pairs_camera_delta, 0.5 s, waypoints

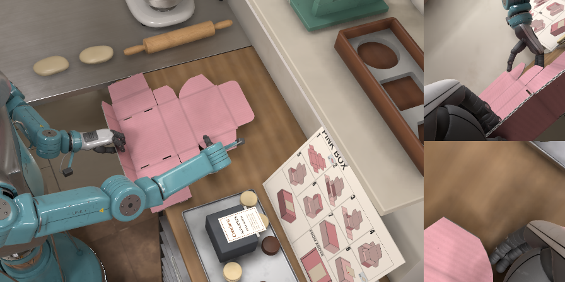R -17 21 1667, -23 -55 80, 4 82 57, 50, tips 15 14 125, 21 79 126, 4 78 125. L -284 24 1659, 46 31 83, -81 54 24, 0, tips 15 -40 123, 22 -52 125, 4 -52 125. Base. Camera 2353, 6 -55 -83

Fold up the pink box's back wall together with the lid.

R: position x=-11 y=-22 z=+15 grip=+1 thumb thumb_x=+0 thumb_y=+0 thumb_z=+0 index index_x=+0 index_y=+0 index_z=+0 middle middle_x=+0 middle_y=+3 middle_z=+0 | L: position x=+0 y=+0 z=+1 rotation rx=-0.1 ry=+0.0 rz=+0.1 thumb thumb_x=+3 thumb_y=-22 thumb_z=-10 index index_x=-2 index_y=+13 index_z=-6 middle middle_x=+0 middle_y=+9 middle_z=-5 | base forward=+0 left=+0 turn_left=+0.0
